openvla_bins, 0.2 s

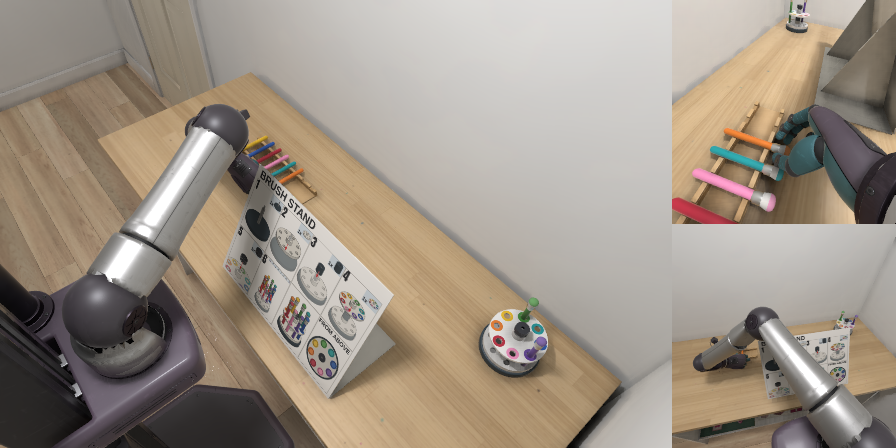R -180 -110 1306, 35 27 90, 63 64 -44, 21, tips 15 29 124, 24 65 125, 6 65 125, -10 40 66, -21 39 59. Base. Camera 1836, 0 -62 -79

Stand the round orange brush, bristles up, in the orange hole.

129 130 130 128 128 128 55 128 128 128 128 128 128 128 128 128 128 128 128 128 128 128 128 128 128
